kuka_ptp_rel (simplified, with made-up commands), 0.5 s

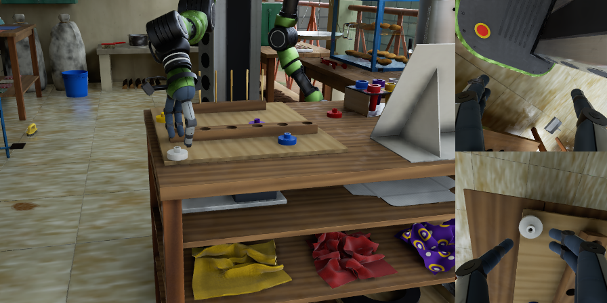R joints 43 44 49 24 -61 141, 610 -665 863, -1 1 -100, -99 16 1, 57, tips 0 -37 145, 12 36 146, -12 36 146. L joints 21 -19 60 -1 -105 -1, 37 205 525, -38 -14 -91, -86 -32 41, 126, tips 0 75 145, 12 -74 147, -12 -74 146. Torso joints 608. Base. Camera 1486 -1169 1179, -76 55 -33, 58 81 1

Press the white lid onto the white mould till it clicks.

R: PTP_REL {A1 0.02, A2 0.28, A3 -0.57, A4 0.09, A5 0.25, A6 -0.16}
R: GRIP(56.9)
